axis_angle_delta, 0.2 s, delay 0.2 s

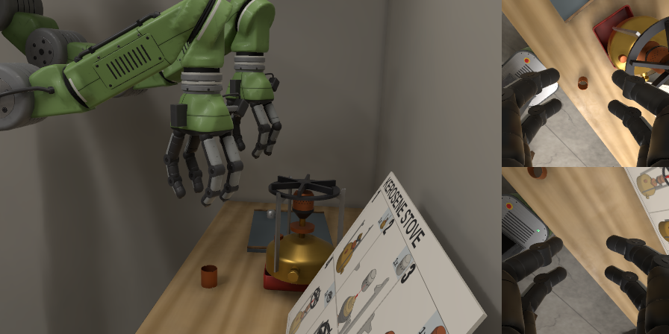R 572 -223 233, 0 0 -100, 74 -68 0, 43, tips 18 -30 146, 18 29 147, -18 29 147, -18 -29 147. L 639 5 260, 0 0 -100, 77 -64 0, 52, tips 18 34 147, 18 -34 147, -18 -34 147, -18 34 147. Base. Camera 646 -904 427, 0 97 -22, 100 1 2

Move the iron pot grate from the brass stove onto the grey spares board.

right position: 0.0 -0.1 -0.1; rotation: 0.80 0.60 0.02 0.1; gripper: 4.3; thumb: 0.0 0.0 0.0; index: 0.0 0.0 0.0; middle: 0.0 0.0 0.0; ring: 0.0 0.0 0.0
left position: 0.2 -0.2 -0.1; rotation: 0.78 -0.61 -0.16 0.1; gripper: 5.3; thumb: 0.0 0.0 -0.1; index: 0.0 0.0 0.0; middle: 0.0 0.0 0.0; ring: 0.0 0.0 0.0
base: 7.4 -1.0 -3.8
